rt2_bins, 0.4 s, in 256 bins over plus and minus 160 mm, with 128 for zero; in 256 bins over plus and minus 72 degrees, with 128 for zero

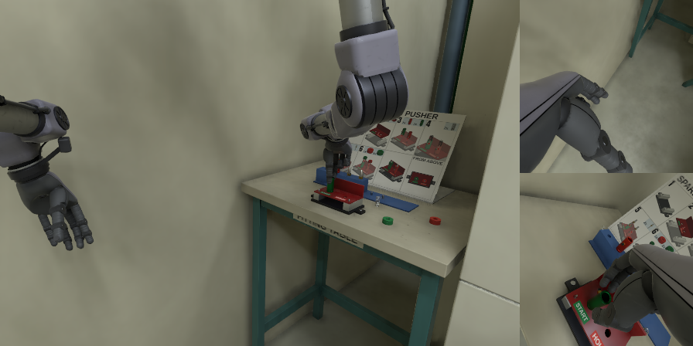R 409 -404 943, -2 0 -100, 89 -45 -1, 33, tips 15 23 124, 23 71 125, 5 71 125, -11 40 66, -27 38 59. L 128 230 934, -52 -32 -79, -84 1 54, 96, tips 15 12 123, 26 -105 124, 5 -106 125, -16 -106 122, -40 -102 103. Base. Camera -488 -38 1253, 94 -15 -30, -16 -99 1

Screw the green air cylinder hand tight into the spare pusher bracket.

0 128 128 127 128 127 203 167 128 128 128 128 128 128 128 128 128 128 128 128 128 128 128 128 128 128 128 128 128 0 128 128 128 128 128 128 128 128 128 128 128 128 128 128 128 128 128 128
